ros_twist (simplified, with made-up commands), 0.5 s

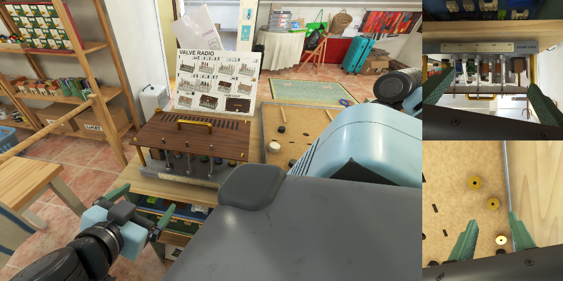R 35 -634 952, 1 0 -100, -49 87 0, 45. L 411 -169 955, 33 -83 -45, 94 26 20, 110. Base. Head -55 40. Camera 162 -69 1321, 44 -63 -64, -82 -57 0

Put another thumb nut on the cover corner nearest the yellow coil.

right_twist: {linear: {x: -0.007, y: 0.000, z: -0.055}, angular: {x: 0.00, y: 0.00, z: 0.00}}
right_gripper: {position: 0.045}
left_twist: {linear: {x: 0.000, y: 0.000, z: 0.000}, angular: {x: 0.00, y: 0.00, z: 0.00}}
left_gripper: {position: 0.110}
cmd_vel: {linear: {x: 0.000, y: 0.000}, angular: {z: 0.000}}
head: {pan: 0.00, tilt: 0.00}
